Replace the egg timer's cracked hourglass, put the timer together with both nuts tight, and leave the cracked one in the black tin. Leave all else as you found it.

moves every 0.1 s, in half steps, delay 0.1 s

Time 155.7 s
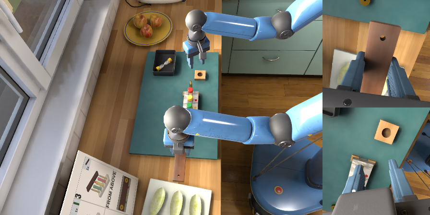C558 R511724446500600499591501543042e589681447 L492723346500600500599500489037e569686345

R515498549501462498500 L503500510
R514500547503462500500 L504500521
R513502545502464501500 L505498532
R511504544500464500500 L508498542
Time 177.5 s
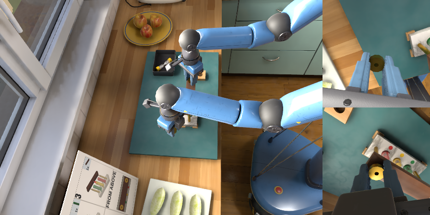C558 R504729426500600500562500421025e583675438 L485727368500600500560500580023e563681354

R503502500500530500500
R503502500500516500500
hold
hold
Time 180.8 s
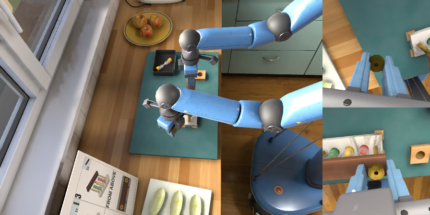C558 R504729426500600500492500600035e583675438 L485727368500600500560500580023e563681354

R500498500500394500500
R500498500500392500500
R500500500500392500500
R503500500500394500500
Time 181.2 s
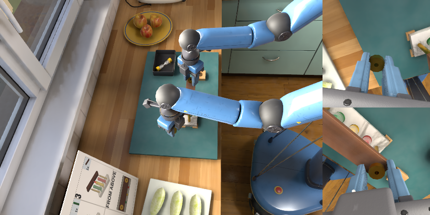C558 R504729426500600500422501562035e583675438 L485727368500600500560500580023e563681354

R503500500502394501500
R500500500502394501500
R500498500500394500500
R500498500500394500500
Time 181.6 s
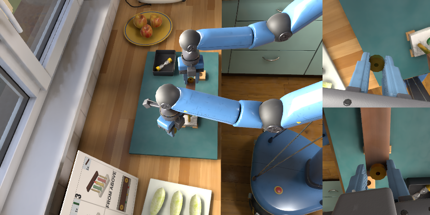C558 R505729426500600500401500486035e583675438 L485727368500600500560500580023e563681354

R500498500500394500500
R500500500500396500500
R502498501500406500500
R503498500500420500500
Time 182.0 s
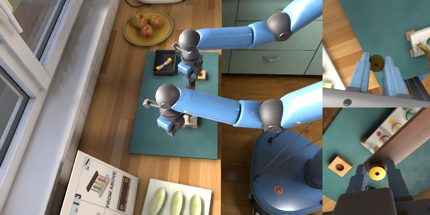C558 R504729426500600500442500419035e583675438 L485727368500600500560500580023e563681354

R503500500500440500500
R501500498500458500500
R500498500500478500500
R500498500
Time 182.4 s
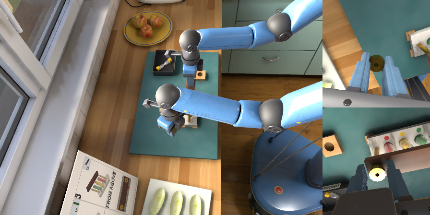C558 R505729426500600500487500401035e583675438 L485727368500600500560500580023e563681354

hold
hold
R500500500500500500465
hold
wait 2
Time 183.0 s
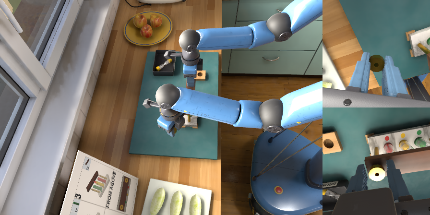C558 R505729426500600500490501401035e583675438 L485727368500600500560500580023e563681354

hold
hold
hold
hold
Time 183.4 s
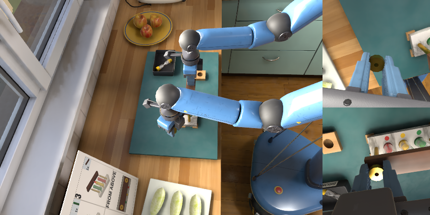C558 R505729426500600500490500401024e583675438 L485727368500600500560500580023e563681354

R502500501500514500500
R502500501500530500500
R502500501500544500500
R502500501500556500500
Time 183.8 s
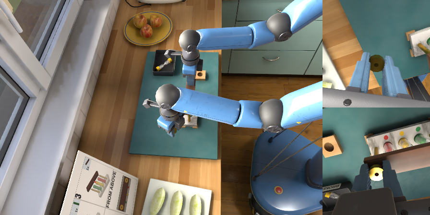C558 R505729426500600500479500402023e583675438 L485727367500600500560500580023e563681354

R502500501500572500500
R502500501500582500500
R502500501500586500500
R502500501500588500500
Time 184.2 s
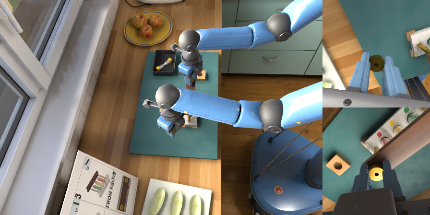C558 R505729425500600500439500421023e583675438 L485727367500600500560500580023e563681354

R503500502500588500500
R503500502500588500500
R503500502500590500500
R503500502500590500500
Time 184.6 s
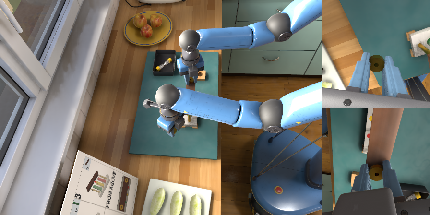C558 R504729425500600500401500484023e583675438 L485727367500600500560500580023e563681354

R503500502500588500500
R503500502501588498500
R503500502501588498500
R505500504500588500500
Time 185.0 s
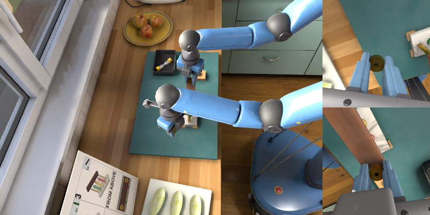C558 R504729425500600500413500550023e583675438 L485727367500600500560500580023e563681354

R505500504500588500500
R505502504501588498500
R503502502500588497500
R504502501500588497500
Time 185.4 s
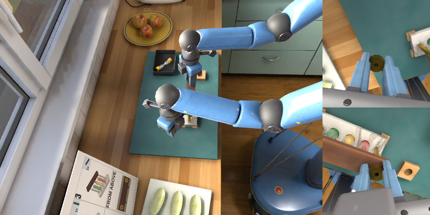C558 R504729425499600500463500593023e583675438 L485727367500600500560500580023e563681354

R504502501501588498500
R504502501501588498500
R506502499501588498500
R506500499500588500500
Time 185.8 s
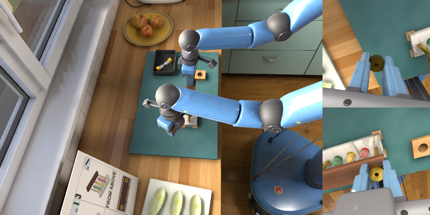C558 R504729426500600500529500596023e583675438 L485727368500600500560500580023e563681354

R506502499500588500500
R506502499500588497500
R504502498500588497500
R504502498501588498500
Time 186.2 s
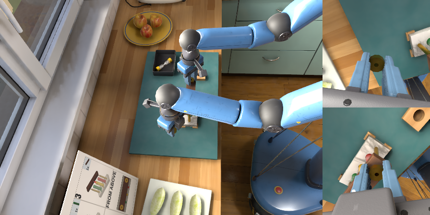C558 R504729426499600500582501557023e583675438 L485727368500600500560500580023e563681354

R504502498501588498500
R504502498500588500500
R504502498500588500500
R502502497500588500500
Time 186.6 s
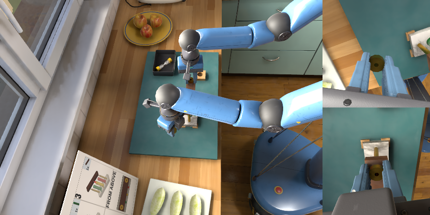C558 R504729426500600500600500501023e583675438 L485727368500600500560500580023e563681354

R502502497500588500500
R502502497500586500500
R502502497500576500500
R502502497500564500500
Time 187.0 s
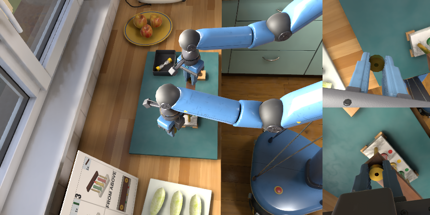C558 R504729426500600500574500433023e583675438 L485727368500600500560500580023e563681354

R501502498500548500500
R501502498500534500500
R501502498500518500500
R501502498500506500500
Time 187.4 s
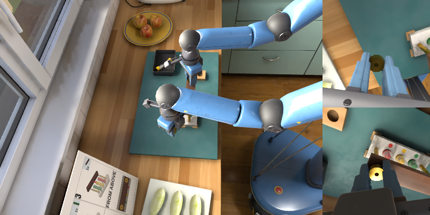C558 R505729426500600500543500410023e583675438 L486727368500600500560500580023e563681354

hold
hold
R501502498500498500514
R501502498500498500512
hold
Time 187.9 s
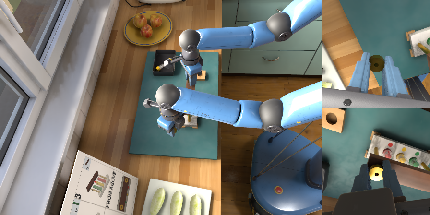C558 R505729426500600500540500408023e583675438 L486727368500600500560500580023e563681354

hold
hold
R500498500
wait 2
R500498500500484500500
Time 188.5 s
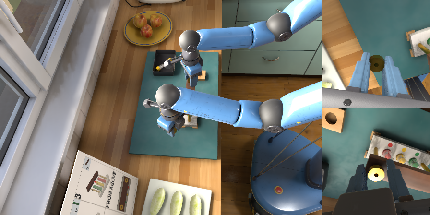C558 R505730426500600500540500409035e583675438 L485727368500600500560500580023e563681354

R500500500500466500500
R502500501500448500500
R502500501500430500500
R503500500500414500500
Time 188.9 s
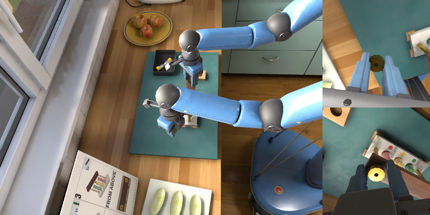C558 R505730426500600500561500421035e583675438 L485727368500600500560500580023e563681354

R501500498500400500500
R500498500500394500500
R500498500500394500500
R500498500500394500500
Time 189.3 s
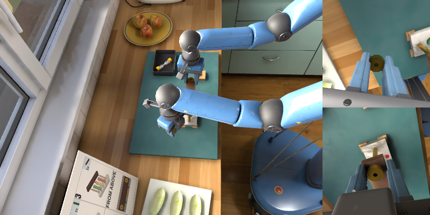C558 R505730426500600500598500482035e584675438 L485727368500600500560500580023e563681354

R500498500500394500500
R502498501500394500500
R502500501500392500500
R500500500500392500500
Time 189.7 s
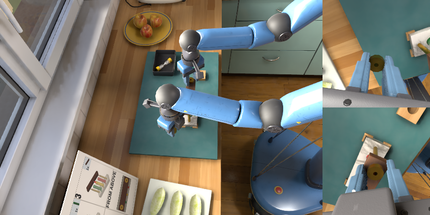C558 R504729426500600500586500550035e584675438 L485727368500600500560500580023e563681354

R500498500500394500500
R501498498500394500500
R501500498500394500500
R500500500500394500500
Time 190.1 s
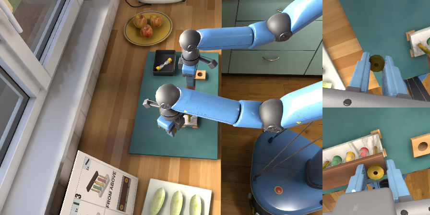C558 R505729426500600500512500599035e584675438 L485727368500600500560500580023e563681354

R500498500500394500500
R500498500500392500500
R500500500500392500500
R500500500500394500500
